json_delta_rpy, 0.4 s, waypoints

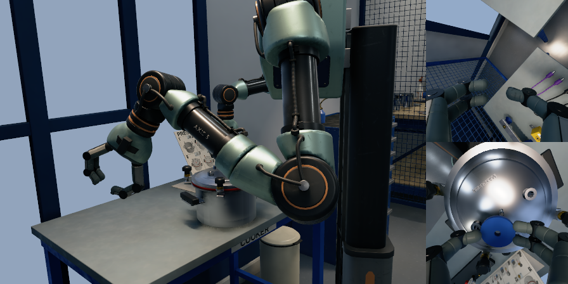R 296 -363 215, 0 0 -100, 98 22 0, 43, tips 0 -30 130, 12 30 131, -12 30 132. L 439 281 319, 58 0 -81, -81 0 -58, 25, tips 0 22 130, 12 -20 131, -12 -20 130. Base. Camera 68 954 556, 20 -96 -20, -98 -20 -4

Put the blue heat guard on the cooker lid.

{"right": {"position": {"x": -2.0, "y": -0.4, "z": -2.0}, "rotation": {"roll": 0.2, "pitch": -0.1, "yaw": -0.5}, "grip": 0.23, "thumb": {"thumb_x": 0.0, "thumb_y": 6.5, "thumb_z": -2.2}, "index": {"index_x": 0.0, "index_y": -4.1, "index_z": -1.8}, "middle": {"middle_x": 0.0, "middle_y": -4.4, "middle_z": -0.8}}, "left": {"rotation": {"roll": 0.1, "pitch": -0.3, "yaw": 0.0}, "thumb": {"thumb_x": 0.0, "thumb_y": 0.7, "thumb_z": 0.0}, "index": {"index_x": 0.0, "index_y": -0.1, "index_z": -0.1}, "middle": {"middle_x": 0.0, "middle_y": -0.1, "middle_z": -0.1}}, "base": {"forward": -0.8, "left": -0.3, "turn_left": 0.0}}
